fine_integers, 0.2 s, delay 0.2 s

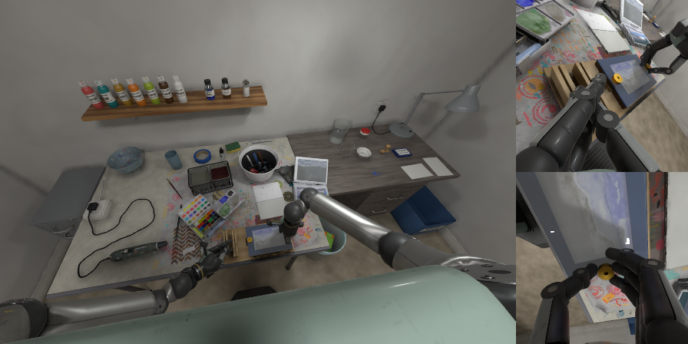R 400 -185 47, 1 0 -100, 99 -15 1, 18, tips 0 -15 143, 23 14 145, 0 21 147, -23 17 147. L 373 77 69, 56 -69 -46, -54 -72 43, 0, tips 0 -22 142, 23 -3 154, 0 -33 158, -23 -7 155. Base. Head -9 52. Camera 128 -11 888, 61 -9 -78, -15 -99 0
40040,-18503,4699,23793,20448,190,1813,0,-1476,14349,2303,1386,14515,0,2107,14686,-2303,1694,14668,37264,7730,6897,21880,-4343,10400,0,0,-2220,14232,2303,-315,15444,0,-3292,15782,-2303,-682,15531,0,0,0,-1507,8991

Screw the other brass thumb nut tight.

39899,-18566,4518,23746,20533,123,4356,0,-2879,14470,2303,2679,14614,0,3353,14644,-2303,3051,14651,37243,7883,6674,21945,-4306,10346,0,0,-3687,13209,2303,-945,15577,0,-1646,15678,-2103,-1509,15437,24,8,3,-1530,8986
